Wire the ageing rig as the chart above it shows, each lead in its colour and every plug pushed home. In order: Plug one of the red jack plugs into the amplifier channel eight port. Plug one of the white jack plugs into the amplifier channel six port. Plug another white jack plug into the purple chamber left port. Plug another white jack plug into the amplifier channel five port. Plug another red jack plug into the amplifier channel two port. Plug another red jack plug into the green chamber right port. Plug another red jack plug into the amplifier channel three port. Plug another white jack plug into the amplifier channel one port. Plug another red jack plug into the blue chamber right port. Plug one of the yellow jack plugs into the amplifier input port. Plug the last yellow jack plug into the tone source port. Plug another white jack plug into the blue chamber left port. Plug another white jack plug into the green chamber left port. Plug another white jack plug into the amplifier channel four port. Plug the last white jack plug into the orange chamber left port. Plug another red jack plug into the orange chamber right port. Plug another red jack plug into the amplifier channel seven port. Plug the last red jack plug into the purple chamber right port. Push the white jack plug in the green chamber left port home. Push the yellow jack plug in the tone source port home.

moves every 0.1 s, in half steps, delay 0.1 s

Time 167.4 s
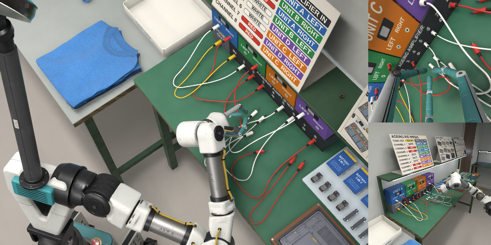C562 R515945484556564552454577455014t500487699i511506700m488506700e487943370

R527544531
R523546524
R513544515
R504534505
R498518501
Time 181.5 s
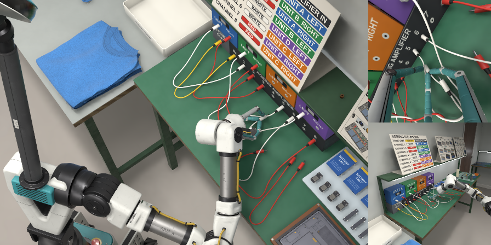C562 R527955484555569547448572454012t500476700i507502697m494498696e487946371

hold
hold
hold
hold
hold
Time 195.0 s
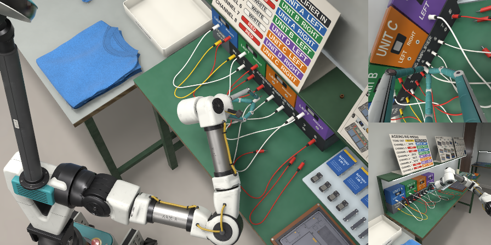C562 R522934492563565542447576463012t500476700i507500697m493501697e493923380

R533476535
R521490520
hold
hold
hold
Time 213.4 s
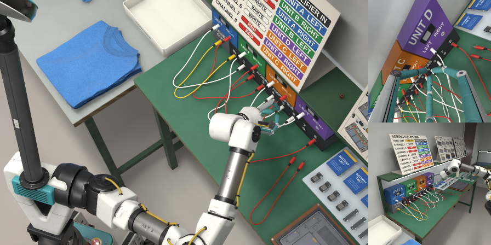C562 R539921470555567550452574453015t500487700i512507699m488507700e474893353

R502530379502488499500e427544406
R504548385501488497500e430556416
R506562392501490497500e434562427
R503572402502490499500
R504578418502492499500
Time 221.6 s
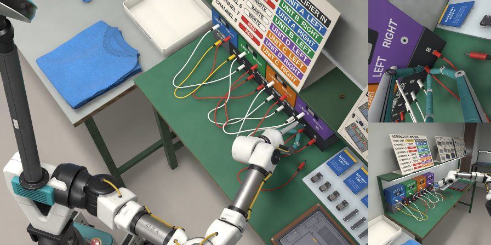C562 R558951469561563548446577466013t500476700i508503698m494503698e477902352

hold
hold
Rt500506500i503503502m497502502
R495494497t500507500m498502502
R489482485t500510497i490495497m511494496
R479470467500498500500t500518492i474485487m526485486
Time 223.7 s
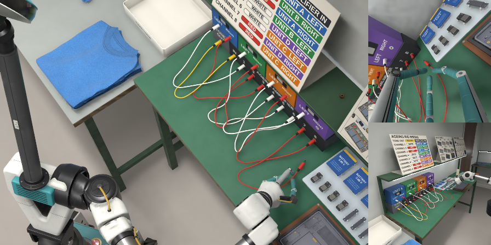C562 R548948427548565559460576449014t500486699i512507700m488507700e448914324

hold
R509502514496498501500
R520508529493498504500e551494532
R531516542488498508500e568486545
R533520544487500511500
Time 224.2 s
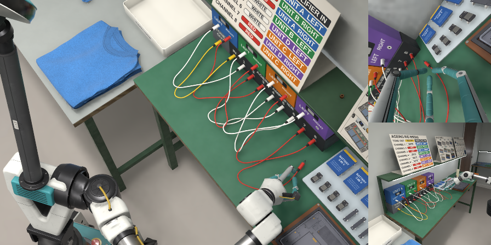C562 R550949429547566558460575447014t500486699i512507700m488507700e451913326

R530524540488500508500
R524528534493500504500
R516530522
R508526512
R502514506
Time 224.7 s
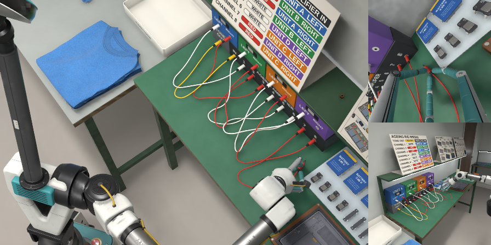C562 R557956437542573553456568442014t500486699i511507700m488507700e462910334

hold
hold
Ri501503501m499503501
R498504501i501504501m498504501
hold
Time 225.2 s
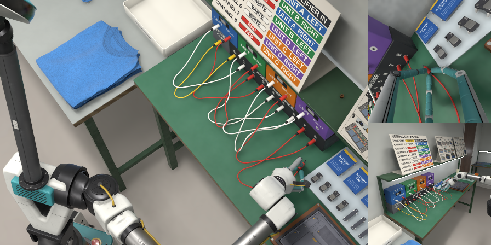C562 R557957438543573554456569442011t500486699i511504699m490504699e463910335

Rt500489500i487495495m516493493
Ri477490490m523490490
Ri480491491m520491491
Ri481497493m517496493
R497494499500500500500i483501494m516499494
Ri484501495
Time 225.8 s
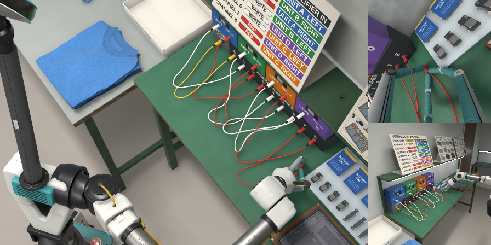C562 R557958438543573553456568442013t500476699i507498697m494498696e463910335

R497496499
hold
hold
hold
R496476501500502500500
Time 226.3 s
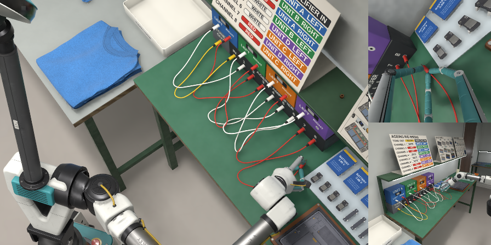C562 R557958438543573553456568442013t500476699i507500697m494499696e463910335

R497452503500504500500
R495422510500510500500e511478515
R491402518500518500500e513466521
R489392525500524500500e515454527
R489388529500528500500e519448532
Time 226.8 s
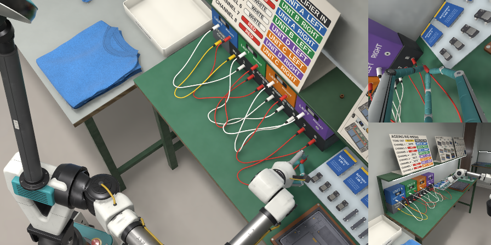C562 R557947440545573551452568444012t500476699i507501697m494499696e464906337

R488396534500528500500e523448539
R488414540500528500500e527456544
R495458548500520500500
R506500549499514498500
R516518543
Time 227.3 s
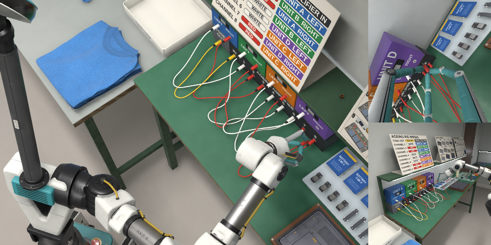C562 R556927447554574540442568455012t500475699i507502697m494498696e468895344

R521512531
R516502518502500499500
hold
hold
hold
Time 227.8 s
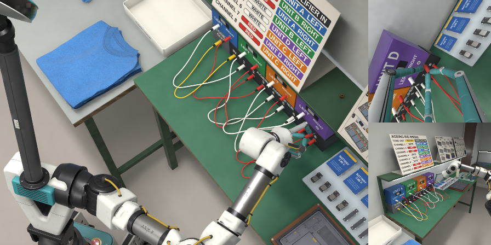C562 R560930453556573539441568457012t500475699i507503697m494498696e473895350

R499496498500492500500
R502498499500484500500
R504498501500480500500
R504498501500478500500
R503496501500476500500
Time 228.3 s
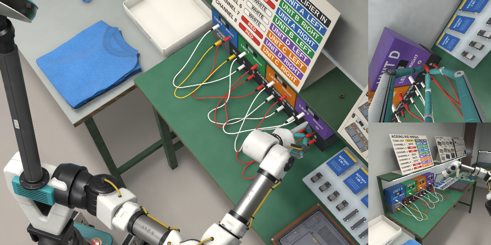C562 R561930454553573543444568452012t500475699i507503697m494498696e473897350

R503496501502478499500
R501498502502484499500
hold
hold
hold
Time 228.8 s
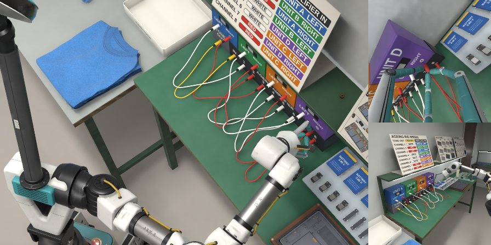C562 R561931455546573550451568445012t500475699i507503697m494498696e474900349

R499494498498500501500
R502492499
R505492503
R505494503
R505496503
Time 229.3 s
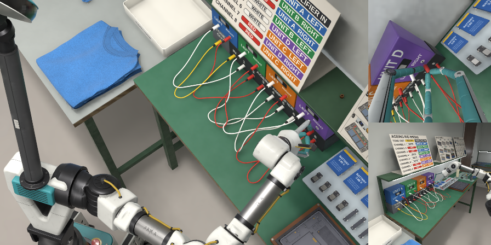C562 R562930455546574550451568445012t500475699i507503697m494498696e475900350

R503498503
R504498505
R504496505
R504496505503498497500
R503496503506498494500
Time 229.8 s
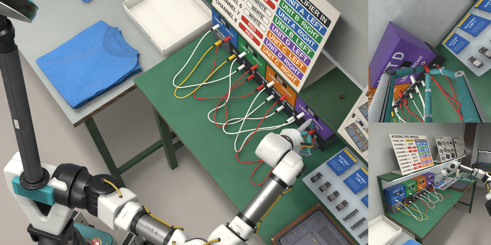C562 R564930456546574550451567445012t500475699i506503697m494499696e476901352

R503498501507500489500
R500498500507500489500
hold
R497498499503500497500
hold
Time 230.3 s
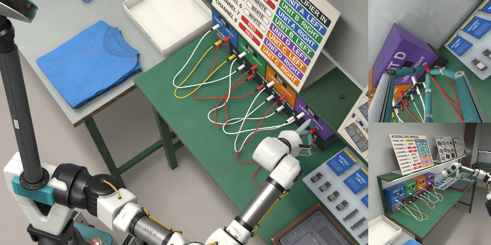C562 R564930457549569553456572447013t500475699i506504697m494499696e475901349

hold
R498496501
R500496500
R504494505
R509494508
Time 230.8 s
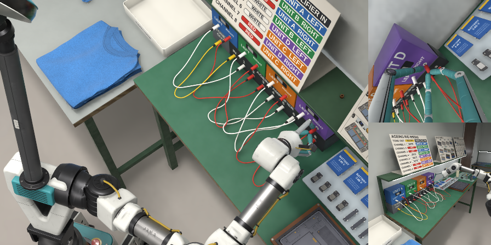C562 R564930457549569553456573447013t500475699i506504697m493499696e474901349

R512492511
R516490511
R517490513
R517492513i487491494m518493493
R514494510i487489494
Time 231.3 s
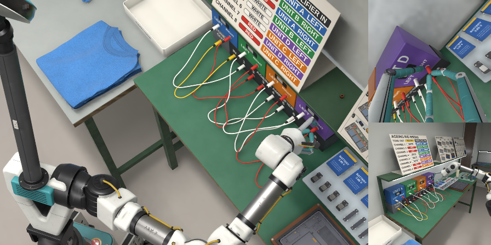C562 R566929458549569553455572447016t500475699i505509698m492504697e476902352

R508494506m518490492
R500500500
R492504494t500499501
R489504493
hold
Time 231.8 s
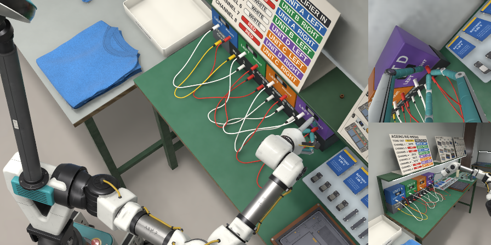C562 R566929458549569553456572447013t500475700i506505697m493501696e476902352

hold
hold
Rt500505499i504503502m496508503
R495492497t500507499
R484484491i504502502m496507503
R468476479t500505500e488500483
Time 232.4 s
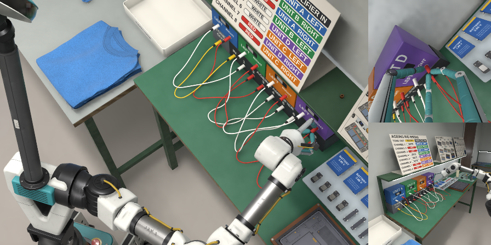C562 R566929458550569553456573447013t500478700i508505698m492501697e475901350

R440470465502506499500t500504500m499501501e466492461
R418476451503512497500t500501500i501501500e446484444
R402488446505520496500t500504499i494497498m506497498
R398498447505526496500t500502500i501501500m499500500
R405502454506526498500
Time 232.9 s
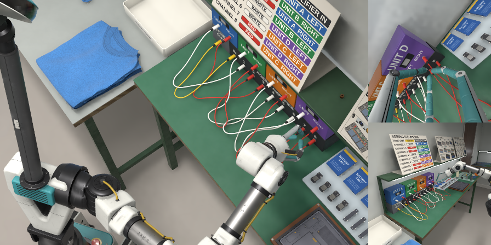C562 R555925451553567552454574451014t500484699i511506699m489506700e465898340

R419502459504522499500m496502501
R439500468502514499500
R456500475502508499500
R474500485
hold
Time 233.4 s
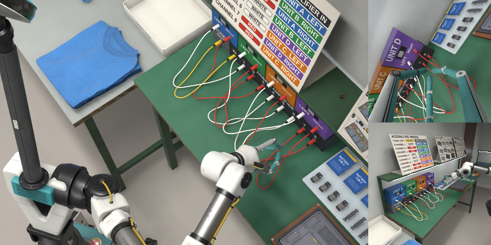C562 R537926441563564544449577462014t500487699i511507699m488506699e450892330

hold
hold
hold
R489494518
R480492540
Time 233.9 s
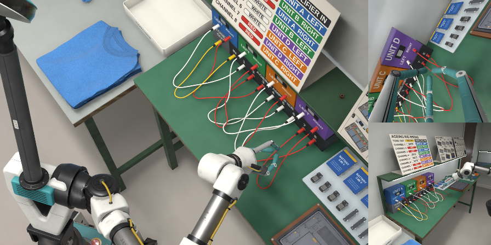C562 R536926440563564544448577462014t500487699i511507699m488506699e448892330

R465488571e545478540
R454486591e558474554
R450486603
R448486610
R448486610
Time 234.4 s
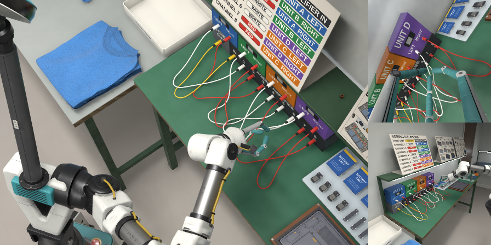C562 R529924456563564544448577462014t500487699i511507699m488506699e458886339

R444486609
R443486607
R440486606
R444486603e561492608
R449486599e542474606
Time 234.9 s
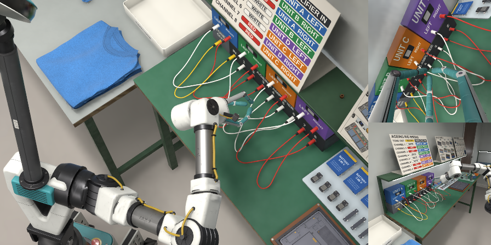C562 R518922481563564543448576462014t500487699i511507699m488506699e474881360

R453486600e521454607
R453484604e503436611
R457490611
R465496617
R474504612
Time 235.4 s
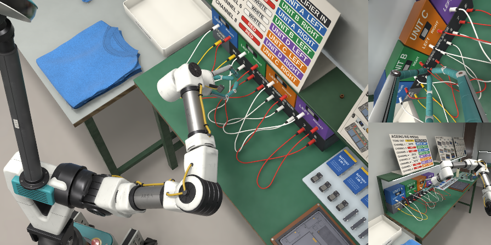C562 R508919504563564543448576462014t500487699i511507699m488507699e478868385

R481506601
R489506582
R493502561
R496500537
hold
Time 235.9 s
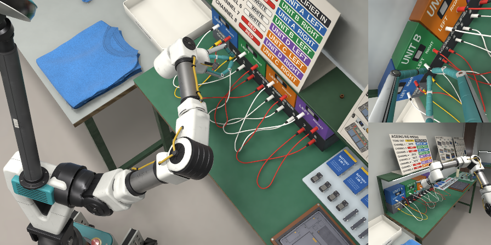C562 R505921526563564543448576462014t500487699i511507699m488507699e473858407

hold
hold
R497498499
hold
R505504503
R513514508
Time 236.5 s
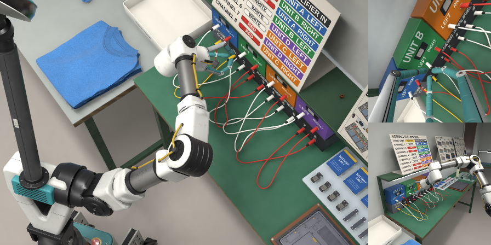C562 R505921529563564544448577462014t500487699i511507699m488507699e473857409

R522524516
R528530520501500502500
R527526518
R524524515
R514516510
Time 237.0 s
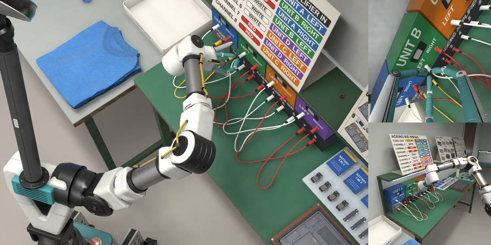C562 R510927532562565544448576462014t500487699i511507699m488507699e475860413

R506508506
hold
hold
Rt500496500i498499500m502499500
Rt500489500i484491493m517491493
hold
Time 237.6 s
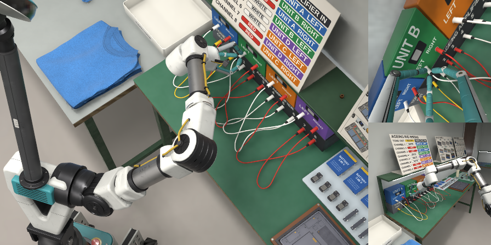C562 R512929533562565544448576462014t500486699i511506699m488506699e475861414

Ri483490491m517491492
Ri478490489m522490489
Rm523492489
Rm525494489
Rm526497489
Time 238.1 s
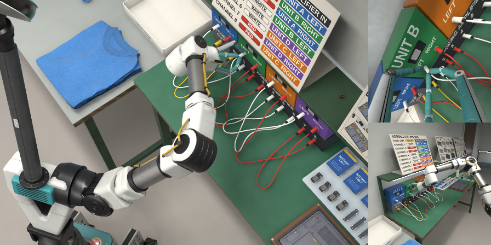C562 R512930533562565544448576462013t500476699i507500697m493500697e475861414

Rm527499489
Rm528501488
R499494498
hold
hold
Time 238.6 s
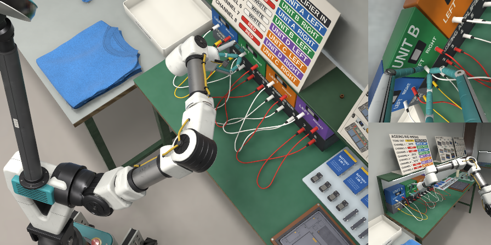C562 R512929533562565544448576462013t500476699i509501697m495503696e475861414

R501496502
R503498503
R506498504
R508498506
R511496507
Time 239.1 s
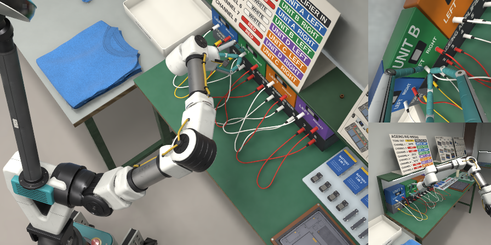C562 R512929534562565544448576462014t500476699i510503697m496505696e475861414

R511496509
hold
hold
R502500499m511487494
R494502494m515480490
